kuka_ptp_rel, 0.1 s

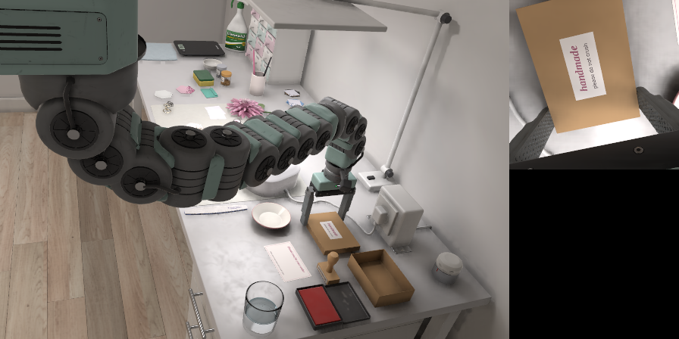R joints 10 28 -20 0 -4 -29 120, 725 218 24, -1 0 -100, -100 0 1, 105. Torso joints 283. Base. Camera 96 -648 851, 35 75 -56, 93 -33 14

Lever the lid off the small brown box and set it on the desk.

PTP_REL {A1 -0.52, A2 -0.04, A3 0.29, A4 -0.03, A5 -0.20, A6 0.06, A7 -0.02}
GRIP(110.0)
